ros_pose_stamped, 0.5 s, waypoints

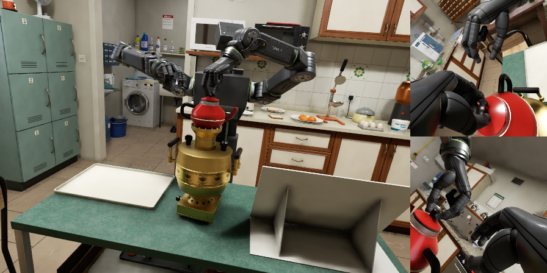R 563 -102 444, 53 44 -72, 55 47 69, 22, tips 12 22 104, 20 57 105, 5 57 105, -8 34 55, -18 32 50. L 557 4 434, 1 -3 -100, -59 80 -3, 8, tips 13 -30 104, 20 -50 105, 5 -49 104, -9 -36 47, -18 -35 43. Base. Camera 1371 96 532, -95 -12 -29, -15 99 8
right_pose: {position: {x: 0.5629, y: -0.1021, z: 0.4444}, orientation: {x: 0.391, y: 0.841, z: 0.338, w: 0.159}}
right_gripper: {position: 0.0217}
right_thumb: {thumb_x: 0.0124, thumb_y: 0.0224, thumb_z: 0.1041}
right_index: {index_x: 0.0198, index_y: 0.0567, index_z: 0.1052}
right_middle: {middle_x: 0.0050, middle_y: 0.0567, middle_z: 0.1049}
right_ring: {ring_x: -0.0080, ring_y: 0.0342, ring_z: 0.0553}
right_little: {little_x: -0.0176, little_y: 0.0323, little_z: 0.0501}
left_pose: {position: {x: 0.5567, y: 0.0037, z: 0.4342}, orientation: {x: -0.313, y: 0.950, z: -0.015, w: 0.000}}
left_gripper: {position: 0.0076}
left_thumb: {thumb_x: 0.0133, thumb_y: -0.0296, thumb_z: 0.1039}
left_index: {index_x: 0.0201, index_y: -0.0504, index_z: 0.1050}
left_middle: {middle_x: 0.0047, middle_y: -0.0492, middle_z: 0.1045}
left_ring: {ring_x: -0.0085, ring_y: -0.0363, ring_z: 0.0471}
left_little: {little_x: -0.0183, little_y: -0.0349, little_z: 0.0427}
base: {forward: 0.0000, left: 0.0000, turn_left: 0.000}

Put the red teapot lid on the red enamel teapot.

right_pose: {position: {x: 0.5630, y: -0.1023, z: 0.4444}, orientation: {x: 0.391, y: 0.841, z: 0.339, w: 0.159}}
right_gripper: {position: 0.0219}
right_index: {index_x: 0.0198, index_y: 0.0568, index_z: 0.1052}
right_middle: {middle_x: 0.0050, middle_y: 0.0568, middle_z: 0.1049}
right_ring: {ring_x: -0.0081, ring_y: 0.0342, ring_z: 0.0545}
right_little: {little_x: -0.0178, little_y: 0.0327, little_z: 0.0496}
left_pose: {position: {x: 0.5601, y: 0.0032, z: 0.4305}, orientation: {x: -0.313, y: 0.950, z: -0.014, w: 0.000}}
left_gripper: {position: 0.0000}
left_thumb: {thumb_x: 0.0143, thumb_y: -0.0416, thumb_z: 0.0999}
left_index: {index_x: 0.0184, index_y: -0.0423, index_z: 0.1020}
left_middle: {middle_x: 0.0047, middle_y: -0.0443, middle_z: 0.1023}
left_ring: {ring_x: -0.0090, ring_y: -0.0358, ring_z: 0.0466}
left_little: {little_x: -0.0178, little_y: -0.0341, little_z: 0.0434}
